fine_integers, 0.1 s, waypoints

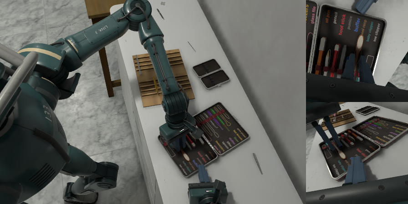R 536 100 818, -19 90 -39, 98 21 1, 0. L 457 172 816, 18 -20 -96, -75 -66 0, 11. Base. Camera 422 -244 1747, -8 52 -85, 99 16 1
53584,9983,81772,-13065,-16249,-8739,0,45667,17179,81635,27410,-12411,3793,1144,0,0,0

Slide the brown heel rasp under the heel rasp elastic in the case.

53542,9910,81204,-13151,-16346,-8627,23,46665,16081,81636,27345,-12521,3699,44,21,-22,-6
